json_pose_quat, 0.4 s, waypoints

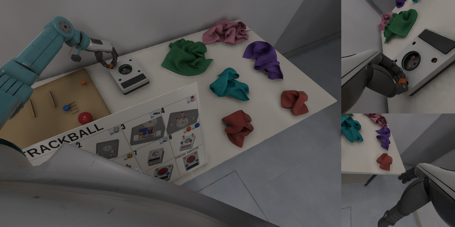R 392 -410 189, 0 0 -100, 100 0 0, 96, tips 15 -12 123, 21 106 124, 4 106 125. L 548 464 57, 4 2 -100, -81 58 -2, 10, tips 16 -33 124, 24 -58 126, 6 -58 126. Base. Head 20 60. Camera 122 23 570, 47 17 -87, 34 -94 0
{"right": {"position": [0.392, -0.410, 0.189], "rotation": [0.000, 0.707, 0.707, 0.000], "gripper": 0.096, "thumb": [0.015, -0.012, 0.123], "index": [0.021, 0.106, 0.124], "middle": [0.004, 0.106, 0.125]}, "left": {"position": [0.548, 0.464, 0.057], "rotation": [0.021, -0.456, 0.890, 0.001], "gripper": 0.010, "thumb": [0.016, -0.033, 0.124], "index": [0.024, -0.058, 0.126], "middle": [0.006, -0.058, 0.126]}, "base": [0.000, 0.000, 0.000], "head": [0.349, 1.049]}

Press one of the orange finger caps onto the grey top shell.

{"left": {"position": [0.547, 0.464, 0.049], "rotation": [0.020, -0.456, 0.890, 0.001], "gripper": 0.000, "thumb": [0.016, -0.043, 0.122], "index": [0.023, -0.053, 0.125], "middle": [0.006, -0.051, 0.123]}, "head": [0.348, 1.051]}
